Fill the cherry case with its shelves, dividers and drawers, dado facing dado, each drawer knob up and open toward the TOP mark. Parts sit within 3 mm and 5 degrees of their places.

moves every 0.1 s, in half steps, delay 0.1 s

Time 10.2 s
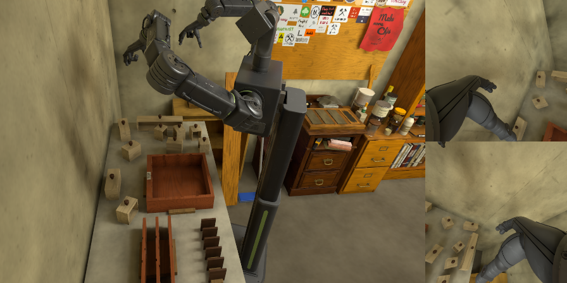C538 R479626597500600499402500521081t513489603i520589604m505589605r492533556l482533550e568592629 L435627526503600501594497466080t513511603i520411604m505410605r492466556l483468550e470597444

L532542559515540493500e454590520
L532542559519542494500e454606520
L532540557523544493500e458618521
L530536550529542493500e464634519
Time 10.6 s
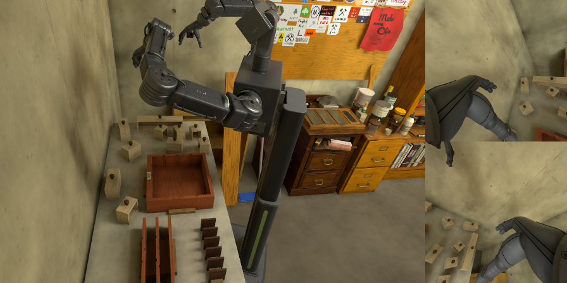C538 R479626597500600499402500521081t513489603i520589604m505589605r492533556l482533550e568592629 L439633536507600506585497448080t513511603i520411604m505410605r492466556l483468550e464608447

L523532541536538493500e474646516
L512528528540532494500e486656510
L500528513544524495500e501666510
L482532495547514496500e517672507
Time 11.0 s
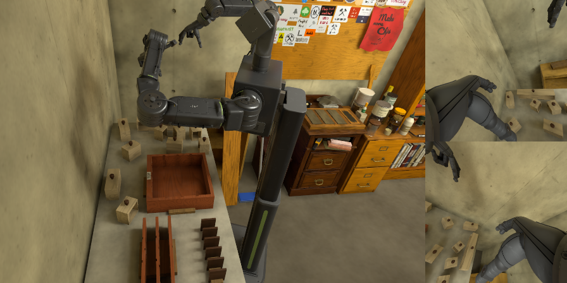C538 R479626597500600499402500521081t513489603i520589604m505589605r492533556l482533550e568591629 L443638544514597522571506430080t513511603i520411604m505410605r492466556l483468550e459631449

L465538473548504498500e536678502
L447552449545492497500e556676498
L435568423541482498500e575674494
L427590397535472498500e595666488
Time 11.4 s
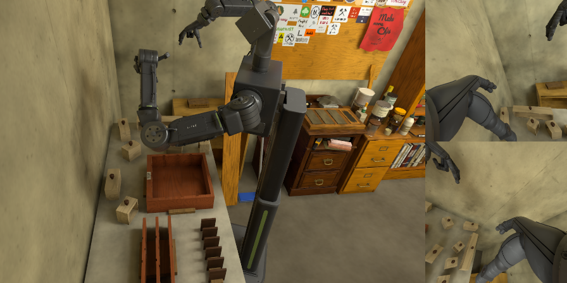C538 R479626597500600499402500521081t513489603i520589604m505589605r492533556l482533550e568592629 L439644543517587546567524430080t513511603i520411604m505410605r492466556l483468550e463660450

L425614370527462498500e614656482
L430638344518452497500e629642478
L443658319507446494500e643626476
L465676300496442493500e653606473
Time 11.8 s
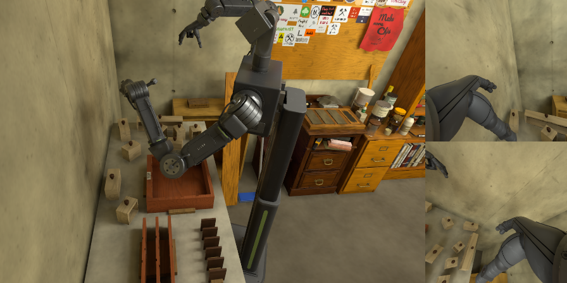C538 R479626597500600499402500521081t513489603i520589604m505589605r492533556l482533550e568592629 L424663520506576564581534453080t513511603i520411604m505410605r492466556l483468550e487692446

L491686283484442490500e658586471
L519690273475442487500e662566470
L549684266466444485500e660546470
L575670264459448481500e656530470
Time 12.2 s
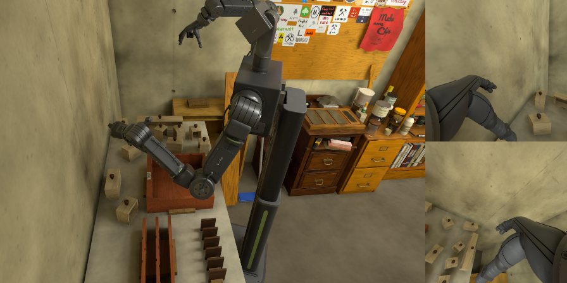C538 R479626597500600499402500521081t513489603i520589604m505589605r492533556l482533550e568592629 L421690489491579560593528477080t513511603i520411604m505410605r492466556l483468550e507703442

L598652270456454480500e648514472
L614628282454460478500e638500473
L625604297454464478500e627490476
L627582318454470478500e613484479
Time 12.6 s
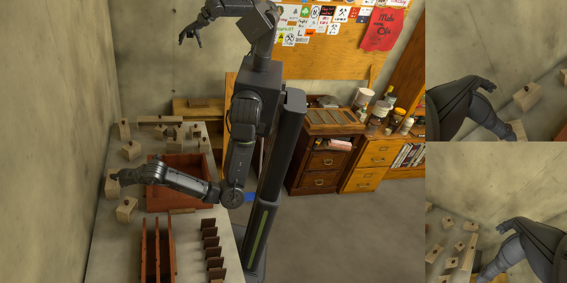C538 R479626597500600499402500521081t513489603i520589604m505589605r492533556l482533550e568592629 L434717450486592537599515499080t513511603i520411604m505410605r492466556l483468550e533707437

L623560340458474477500e599480481
L610542365463480480500e581478484
L594526388468484483500e565478487
L575516415475490487500e550482491
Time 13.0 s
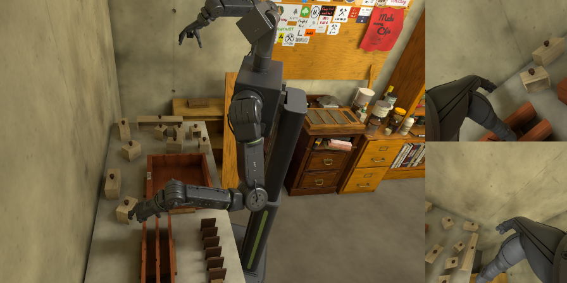C538 R479626597500600499402500521081t513489603i520589604m505589605r492533556l482533550e568592629 L455730421494599513599505513080t513511603i520411604m505410605r492466556l483468550e551704434

L552508443483494491500
L528504469490496495500
L513502488
hold
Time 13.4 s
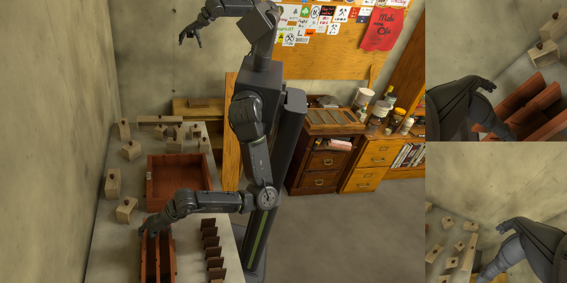C538 R479626597500600499402500521081t513489603i520589604m505589605r492533556l482533550e568591629 L465732409499600501599500517080t513511603i520411604m505410605r492466556l483468550e558701433

L502498499499500498500
hold
L500498500
hold
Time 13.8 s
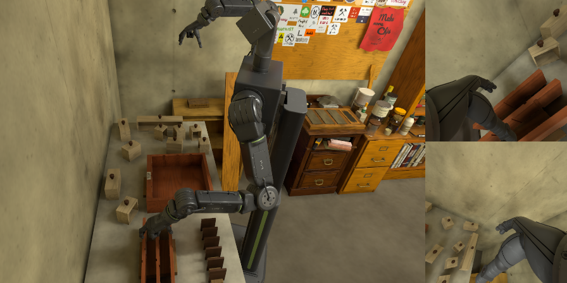C538 R479626597500600499402500521081t513489603i520589604m505589605r492533556l482533550e568591629 L465732408500600500598500518080t513511603i520411604m505410605r492466556l483468550e558701433

R504502505
R503510518496504499500
R505526538489508499500
R505546557482512497500e514560533
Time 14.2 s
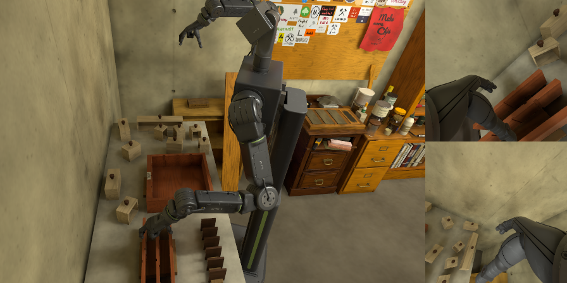C538 R479627598500600498403500522081t513489603i520589604m505589605r492533556l482533550e568592629 L465732408501600500598499517080t513511603i520411604m505410605r492466556l483468550e558701432

R505570572478512496500e515586542
R504598574472512492500e509608545
R502628562469510486500e497636547
R494658537466504483500e481656541
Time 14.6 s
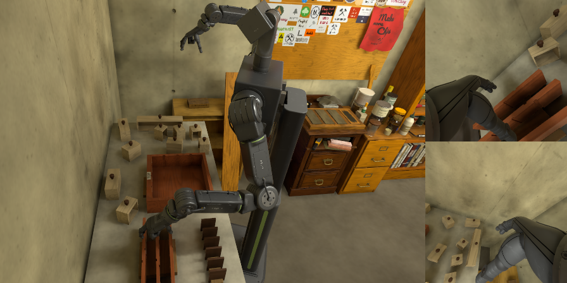C538 R480639610502599484404507529081t513489603i520589604m505589605r492533556l482533550e571606636 L465732408501600500598499517080t513511603i520411604m505410605r492466556l483468550e558701432

R480682502467496481500e464674532
R459696467473492485500e439680518
R439704431480494489500e416686498
R423698390488492495500e395682477
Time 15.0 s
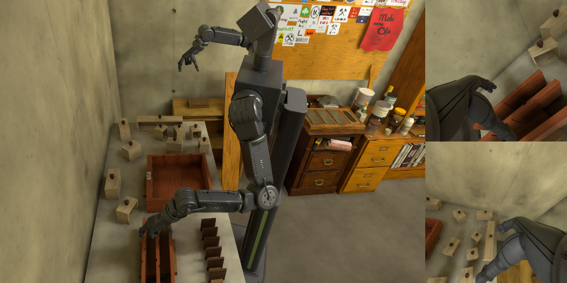C538 R476669610512593465405521525081t513489603i520589604m505589605r492533556l482533550e565633642 L465732409500600500598500517080t513511603i520411604m505410605r492466556l483468550e558700433

R416682348494484502500e377670453
R418658312500478506500e372650434
R429630285504472513500e368630416
R445600270508468519500e371606405
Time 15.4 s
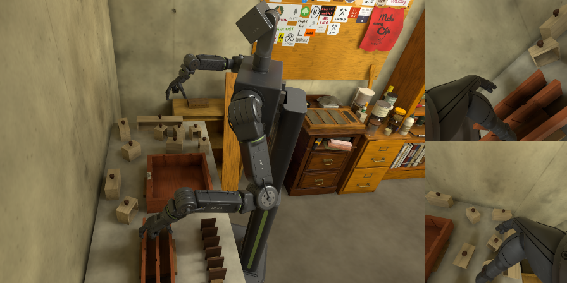C538 R462699586516591463404523515081t513489603i520589604m505589605r492533556l482533550e547662636 L465732409501600500598499518080t513511603i520411604m505410605r492466556l483468550e558701432

R462570269509466522500e380584400
R478544283508464525500e393562401
R490524307508466525500e410544408
R499512337506472525500e428530419
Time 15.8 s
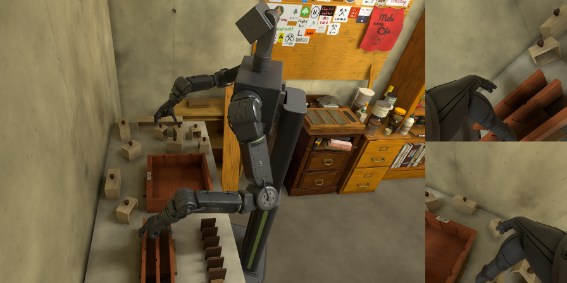C538 R455712545511595471401510494081t513489603i520589604m505589605r492533556l482533550e522680617 L465732408501600500598499518080t513511603i520411604m505410605r492466556l483468550e558701433

R504504375504478522500e446520437
R508500416503484516500e466512456
R506498457e482506476
R505498482e493502492
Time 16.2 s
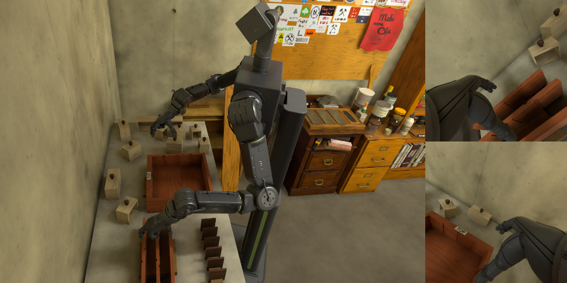C538 R455713529505597474401501484081t513489603i520589604m505589605r492533556l482533550e515682609 L465732408501600500598499517080t513511603i520411604m505410605r492466556l483468550e558701433

R503498497
R502498501498500501500
hold
hold
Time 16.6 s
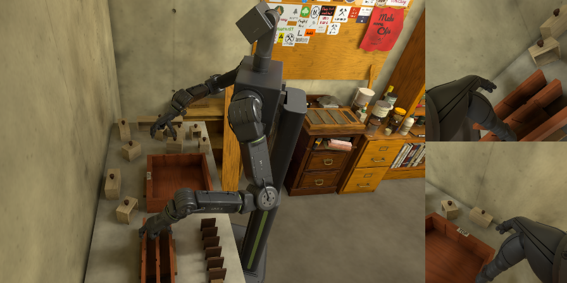C538 R455713527504596474401500483081t513489603i520589604m505589605r492533556l482533550e514682608 L465732408501600500598499517080t513511603i520411604m505410605r492466556l483468550e558701433

Rt500504501i500493501m500496500 L502518501t500496501i500507501m500504500
Rt500509501i500488501m500491500 L502536501t500491501i500512501m500509500
R504498501t500511501i500486501m500488500 L502556501t500489501i500514501m500512500
Rt500513500i500488500m500488500 L503562503t500487500i500512500m500512500
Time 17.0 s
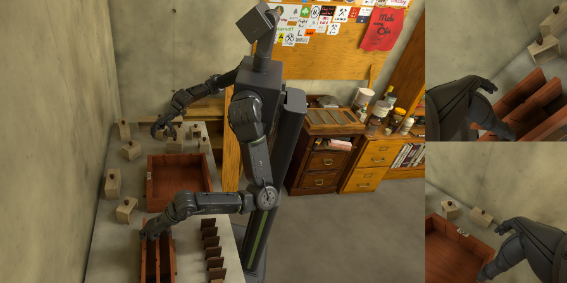C538 R455713527504596474401500483073t513496604i520579605m505583605r492533556l482533550e514682608 L465736408501600500598499517073t513504604i520421605m505417605r492466556l483468550e558701433

Rt500512500i500489500m500488500 L502556501t500488500i500511500m500512500
Rt500512500i500489500m500488500 L502544501t500488500i500511500m500512500
Rt500513500i500490500m500488500 L502526501t500487500i500510500m500512500
Rt500505500i500495500m500495500 Lt500495500i500505500m500505500
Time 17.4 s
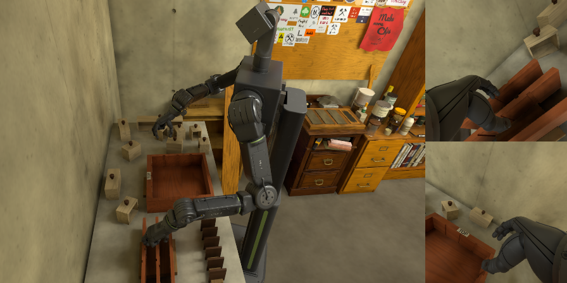C538 R455712527504596474401500483044t513510605i520565606m505568605r492533556l482533550e515683608 L465745408501600500598499517043t513490605i520435606m505432605r492466556l483468550e558702435

Rt500503500i500497500m500495500 Lt500497500i500503500m500505500
Rt500503500m500497500 Lt500497500m500503500
Rt500508499i500494499m500495499r500500499 Lt500492499i500506499m500505499r500500499l500499499
Rt500501500i500499500m500499500r500501500 Lt500499500i500501500m500501500
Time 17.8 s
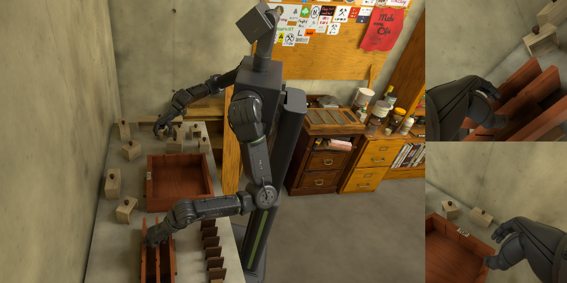C538 R455712527504596474401500483032t513516605i520561606m505561605r492533556l482533550e515683608 L465746408501600500598499517032t513484605i520439606m505438605r492466556l483468550e558702436

Rt499500500i500501500 Lt499500500i500499500
Rt500498500 Lt500502500
Ll500500501
hold
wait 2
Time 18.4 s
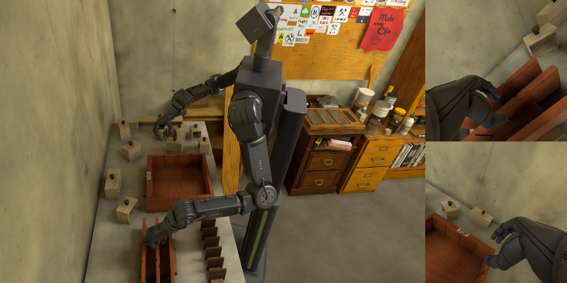C538 R455712527504596474401500483031t513518604i520561605m505561605r492534556l482533550e515683608 L465746408501600500598499517030t513482604i520439605m505439605r492466555l482467550e558702436

hold
L504498501
R505498503
hold
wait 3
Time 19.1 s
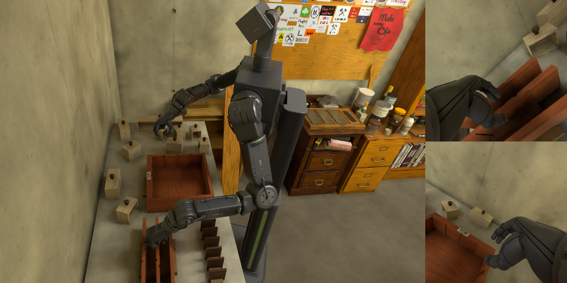C538 R456712528504596474401500483031t513518604i520561605m505561605r492534556l482533550e515682608 L466746408501600500598499517030t513482604i520439605m505439605r492466555l482467550e558702436

L498512501
L494528502501500502500
L494540502
L497544503
L501540502
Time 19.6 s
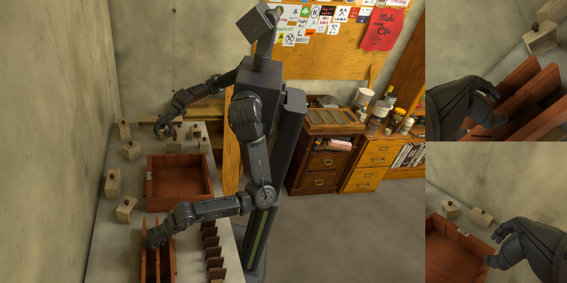C538 R456712528504596474401500483031t513518604i520561605m505561605r492534556l482533550e515682608 L465749408500600500598500518030t513482604i520439605m505439605r492466555l482467550e557703436

L501534502e497500497
L502522501
L502512501
hold
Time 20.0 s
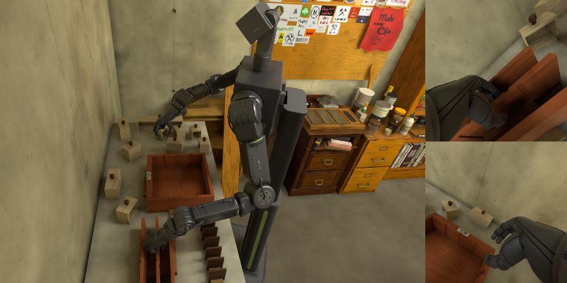C538 R456712528504596474401500483031t513518604i520561605m505561605r492534556l482533550e515682608 L464755409500600500598500517030t513482604i520439605m505440605r492466555l482467550e557703437

Lt500498500i500503500m500503500
Lt500496500i500505500m500505500
Lt500496500i500505500m500505500
Lt500496500i500506500m500505500
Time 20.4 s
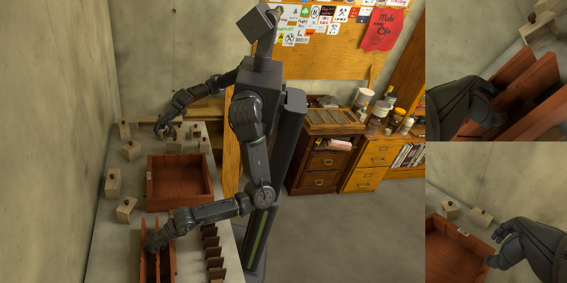C538 R456712528504596474401500483031t513518604i520561605m505561605r492534556l482533550e515682608 L464756409499600500598501518026t513481604i520442605m505443605r492466555l482467550e557703437

Lt500496500i500506500m500505500
Li500506500m500505500
Lt500496500i500506500m500505500
Lt500496500i500506500m500505500
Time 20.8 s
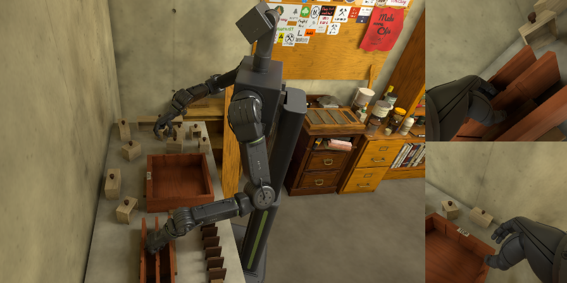C538 R455712528504596474401500483031t513518604i520561605m505561605r492534556l482533550e515683608 L464756409500600500598500517014t513476604i520449606m505449605r492466555l482467550e557703436

Lt500496500i500506500m500505500
Lt499500500i500506500m500501500
Lt500492498i499504498m500502498l500500499
Lt501485495i498506497m500505497r500500498l500500498
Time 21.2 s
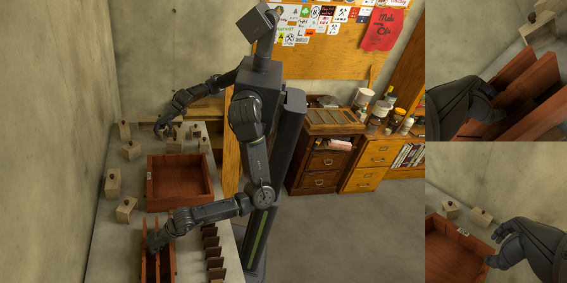C538 R456712528504596474401500483031t513518604i520561605m505561605r492534556l482533550e515682608 L464756409500600500598500517009t513476605i520454606m505453606r492466555l482467550e557703436

L502498499t502480493i498507496m499507496
L502488499i498508496r500500498l501500498
L502474499t502482494i498510496m499509496r500500498l501499498
L502460501r500500498
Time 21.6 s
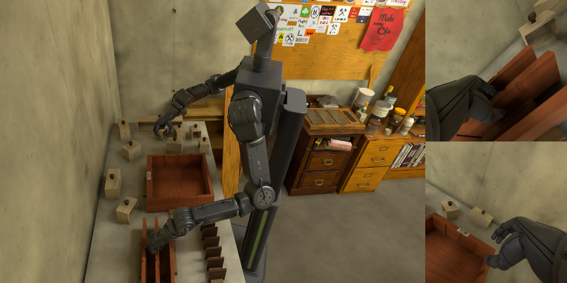C538 R455712528504596474401500483031t513518604i520561605m505561605r492534556l482533550e515683608 L464756409500600500598500517007t513473604i520454606m505453605r492466553l482467548e557703436

L502446501r500500498l500500498
L502426501
L502408501r500500498l500500498
L500400500
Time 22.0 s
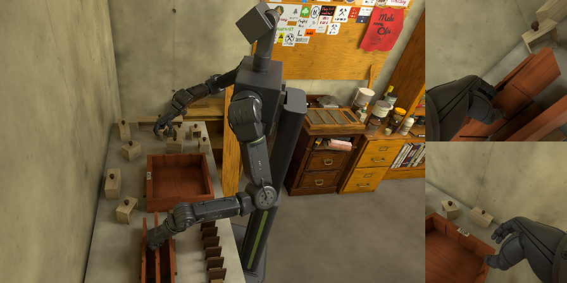C538 R455712527504596474401500483031t513518604i520561605m505561605r492534556l482533550e515683608 L464748409500600500598500518007t513473604i520454606m505454605r492466551l482466546e558702435

L501404502
L502420501r500499498l500499498
L502440501
L502464501
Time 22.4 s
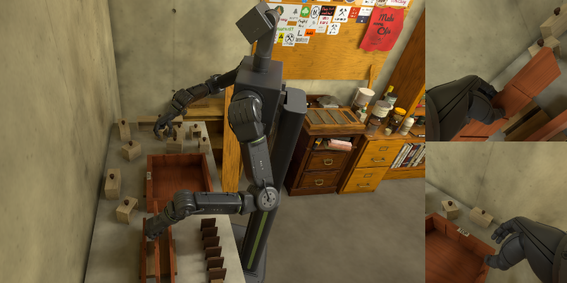C538 R456712527504596474401500483031t513518604i520561605m505561605r492534556l482533550e515683608 L464731408500600500598500518007t513473604i520454606m505454605r492466549l482466544e558700430

hold
Lm500508496r500499499
hold
hold
